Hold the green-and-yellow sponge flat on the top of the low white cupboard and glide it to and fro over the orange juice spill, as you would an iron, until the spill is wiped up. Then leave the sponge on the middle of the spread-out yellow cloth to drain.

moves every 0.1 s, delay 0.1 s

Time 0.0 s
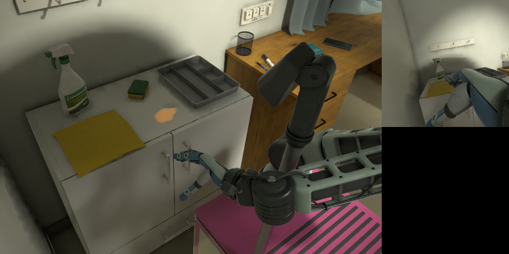C542 R499642366416554501485474595081t513490603i518589604m503589605r489590602l476588586e643612366

hold
R504497493501499501500
R510493482503497501500
R518489473506495502500
R525487466508494503500e521510506
R531486463509494503500
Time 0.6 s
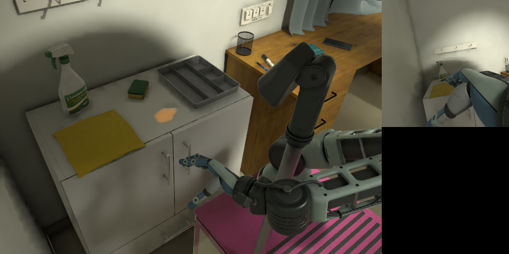C542 R505639357414551500480467592081t513490603i518589604m503589605r489590602l476588586e648615367

R535486465509494503500
R539486468509494503500
R542487473510494503500e527511517
R544487477510495503500e527509521
R546487480509495503500e527511522
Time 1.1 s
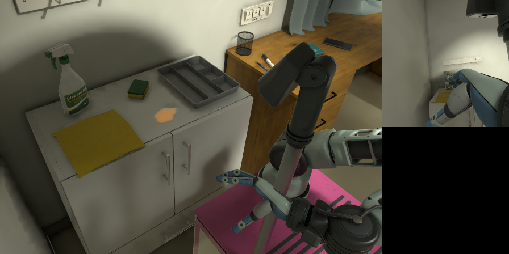C542 R526631340412547499473450582081t513490603i518589604m503589605r489590602l476588586e662621373

R547487484509495503500e528512524
R547488489508495503500e527511527
R548487496508496503500e526510531
R549486502508497504500e525509535
R547485510508497503500
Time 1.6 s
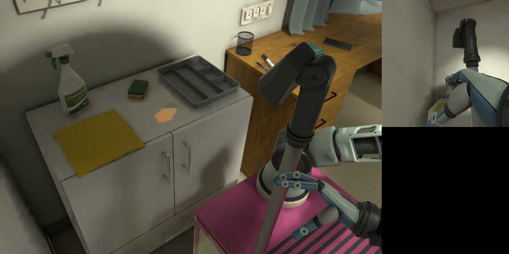C542 R553623334409541498469436570081t513490603i518589604m503589605r489590602l476588586e677627388

R543484518507498502500
R538483527506499501500e518503546
R533482535505501500500e514501549
R524483541505501499500e510499549
R515484545504502498500e506498548
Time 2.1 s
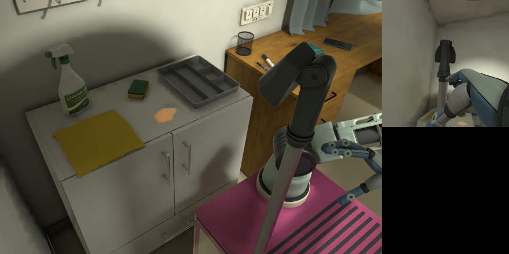C542 R574614349408539501469427561081t513490603i518589604m503589605r489590602l476588586e688629412

R506486547503503496500e502495544
R498489546503503495500e498493540
R489492547503503493500
R483495547502504492500
R478497546502504491500e491489527
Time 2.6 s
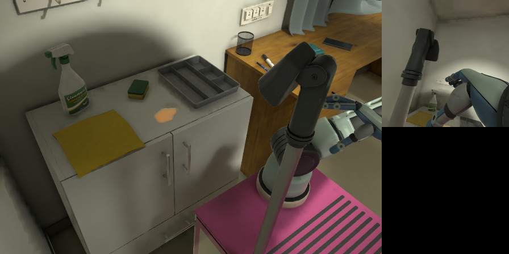C542 R573609376413548507464427558081t513490603i518589604m503589605r489590602l476588586e688626437

R475499545502504491500e488486526
R472502543503504490500e487486522
R471503540503503490500e487487516
R468505539503503490500e486485513
R467507537503504489500e484483510
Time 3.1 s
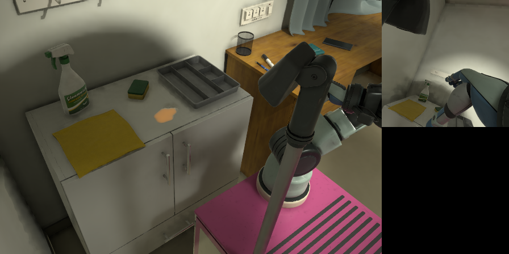C542 R559610400424563515455432557081t513490603i518589604m503589605r489590602l476588586e682619450

R465508535503504489500e481480506
R462509534504503488500e479478503
R460510532505502488500e477477499
R460511530505502488500e474475496
R459511529506502488500e471473494
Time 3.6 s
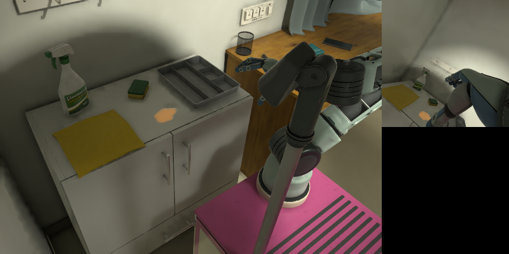C542 R537617421443578525442440555081t513490603i518589604m503589605r489590602l476588586e668605453

R458512528506502488500e468472492
R457513528506502488500e465473491
R458513527505501488500e464474491
R459514527505500488500e464476491
R460514528505499489500e463478491
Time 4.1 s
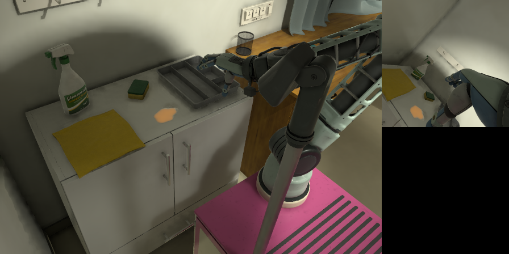C542 R514625437464586535429450550081t513490603i518589604m503589605r489590602l476588586e649590449

R461514529505499490500e462480491
R461515529504499489500e460481491
R462515530504498489500e459483492
R462516532504498490500e458485492
R463518533503497490500
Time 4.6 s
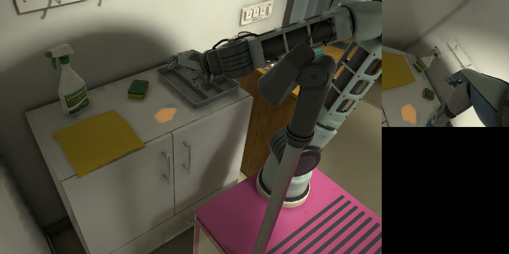C542 R495633453480589541419461545081t513490603i518589604m503589605r489590602l476588586e631582445

R465518532503497491500
R467517533503496492500
R469517533502496492500
R470518534501495493500
R470520535501494493500
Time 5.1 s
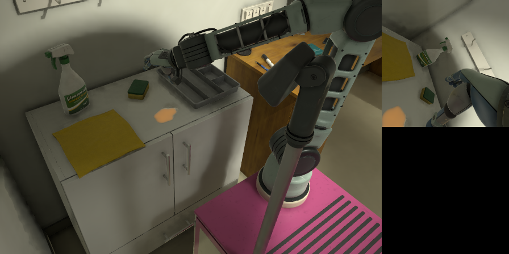C542 R476643471493590544411475538081t513490603i518589604m503589605r489590602l476588586e607576440

R471521537501494493500
R472521537501494494500
R474520539500494495500
R476520539500494496500
R478520540500493497500
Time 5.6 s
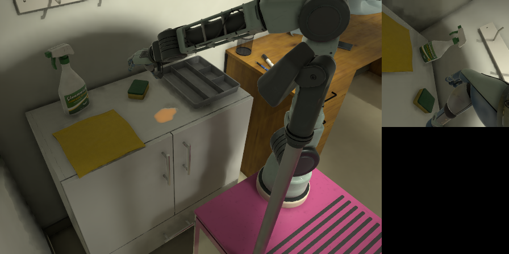C542 R461655492499590544405486527081t513490603i518589604m503589605r489590602l476588586e583575438

R480519540499493498500
R485516535499494499500
R490511526500496499500
R495505514
R499501505
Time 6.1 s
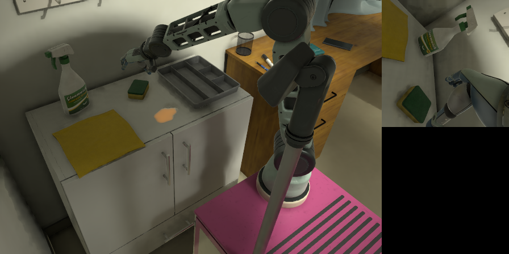C542 R452665510499591542402491517081t513490603i518589604m503590605r489590602l476588586e564578443

hold
hold
hold
hold
hold
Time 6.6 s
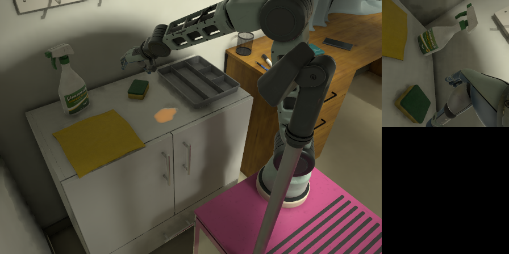C542 R452665511498591542402490517081t513490603i518589604m503590605r489590602l476588586e563578444

R501498497
hold
hold
R500500499500499500500
R500508500
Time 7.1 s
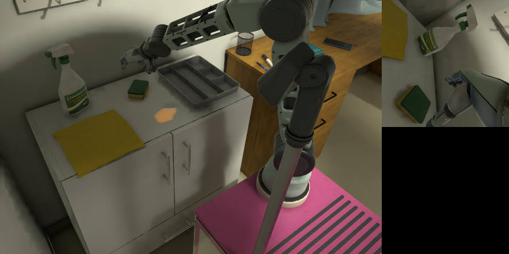C542 R452665510498591542402490517081t513490603i518589604m503590605r489590602l476588586e563578444

R500518501
R500528502500499500500
R499533503
R499536507500499500500
R499534509
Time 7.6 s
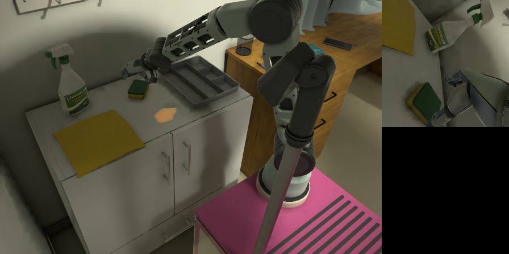C542 R451679512498591542402490515081t513490603i518589604m503590605r489590602l476588586e556580445

R500528509
R500520507
R500512506
R500508504
R500504502
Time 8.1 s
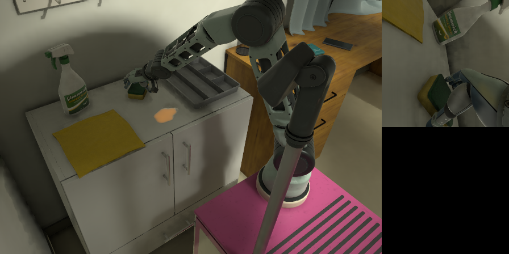C542 R451691516497591542402491515081t513490603i518589604m503590605r489590602l476588586e547584449

hold
R501498499
hold
Rt500504501i500496501m500496500r500496500l500497502
Rt500511501i500488501m500488500r500488500l500491504
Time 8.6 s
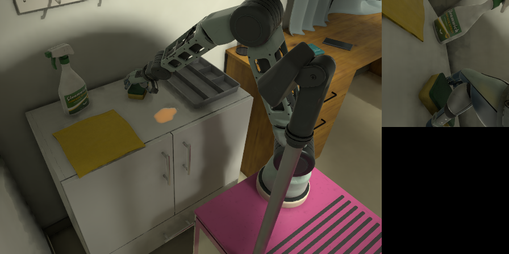C542 R451692516497591542402490514081t513490603i518589604m503589605r489590602l476588586e546585449

Ri500487501m500488500r500488500l500491504
Rt500513500i500488500m500488500r500489500l501492504
Rt500503500i500501500m500499500
Rt500507500i500497500m500498500r500494500l500494502
Rt500512500i500494500m500496500r500494500l500494501
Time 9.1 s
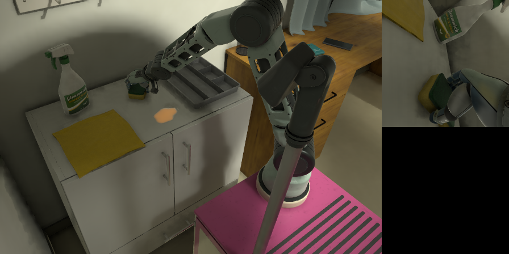C542 R451692516497591542402491514062t513502604i518577606m503577605r490575602l477577591e546585449

Rt500514500i500491500
R501498499t500512500m500495500r500496500l500497500
R504491497t500511499i500493499m500495499r500495500l500497500
R507485496500499500500t500511499i500493499m500495499r500495500l500497500
R508486495500496500500t500511499i500492500m500495500r500495500l500497500
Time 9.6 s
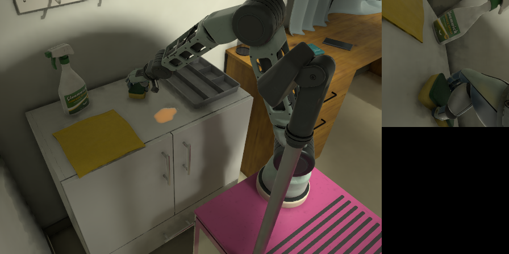C542 R452689516497591542401491514047t513511605i518570605m503571605r489569602l477569592e549583449

R509489495500494500500t500508499i500494500m500495500r500495500l500496500
R509491495500493500500t500506499i500495500m500496500r500495500
R509491494500492500500t500504500i500496500r500495500l500497500
R509493494500492500500t500503500i500497500l500498500
R510494494500493500500t500503500i500498500
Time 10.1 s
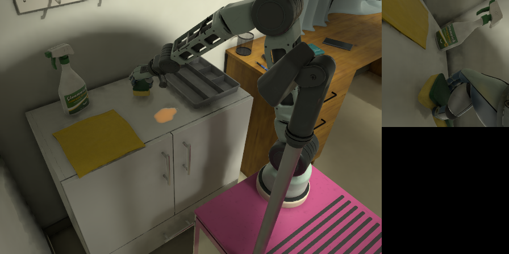C542 R457685513492591541400491501046t513510605i518568605m503568605r489564603l477564592e563581458

R510497493500493500500t500503500m500499500
R510497493500493500500
R510498494500493500500i500498500
R511499493500492500500t499504500
R512500492500491500500
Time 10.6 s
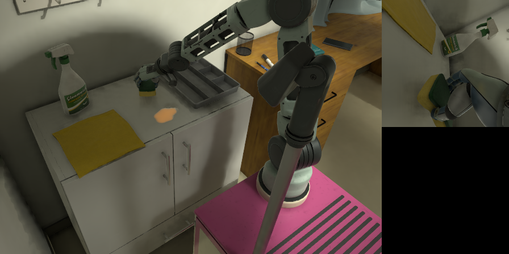C542 R462683510487591539401490488048t513508605i518568606m503568605r489564603l477564592e572580466

R513500492500491500500i500498500
R515501490500489499500
R519501488500487499500
R522502488500485500500
R522504487499484500500
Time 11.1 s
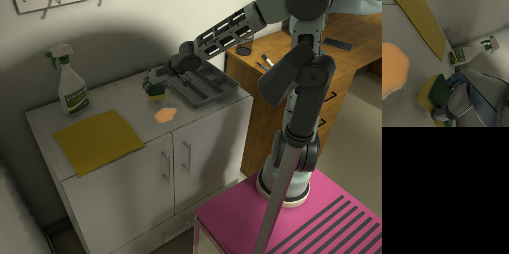C542 R470684505479591536406491468049t513507605i518569606m503568605r489564603l477564592e589585482

R520508488499484500500e538533551
R517511490500485500500t500504500e529534545
R513513492500488500500e521531538
R509511495500492500500e513523526
R506510495e505512514
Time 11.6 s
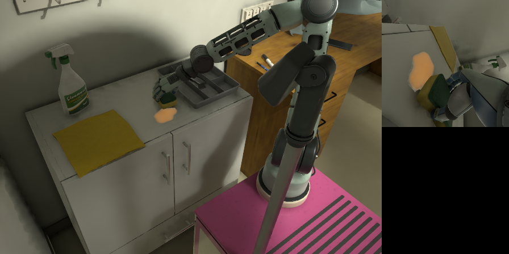C542 R479690500469591529418490443050t513506605i518569606m503568605r489564603l477564592e609603509

R504510496499499500500t500505500e500503504
R502507497
Rt500506500
R501501499t501506500
hold
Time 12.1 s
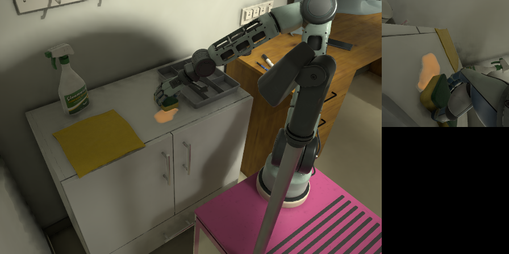C542 R481692499469591528419490442050t511506605i517569606m503568605r489564603l477564592e609604510

hold
R504500495
R509500489t501505500
R515500481
R518500474
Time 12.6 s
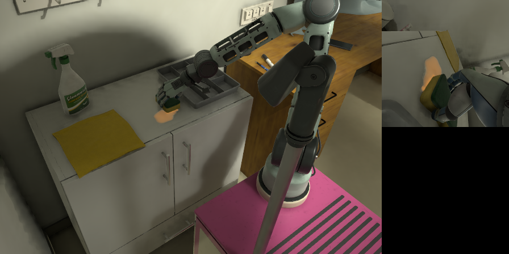C542 R483692496469591528419490442049t511507605i517569606m503568605r489564603l477564592e610603508

R520500470
R520501470
R517501475500500499500
R512501481
R504501492
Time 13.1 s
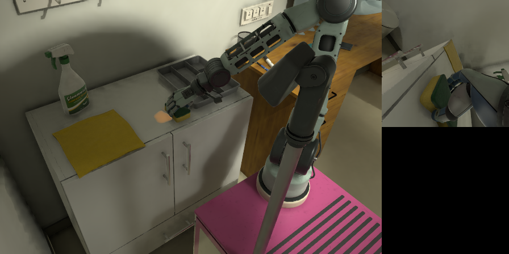C542 R494692482469591528419490442050t511506604i517569606m503568605r489564603l477564592e615593493

R496501504
R489500515
R483500524500500500500
R480500529t500505500
R480500529
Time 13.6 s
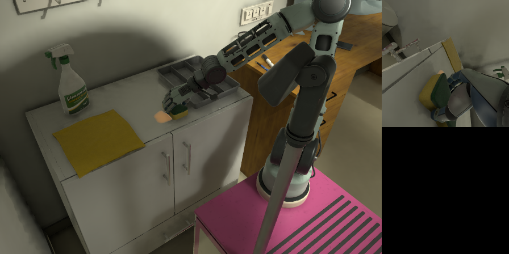C542 R487692490469591528419490442050t513506605i518569606m503568605r489564603l477564592e612598502

R483500525
R488500517
R496500506
R503500495
R510500484
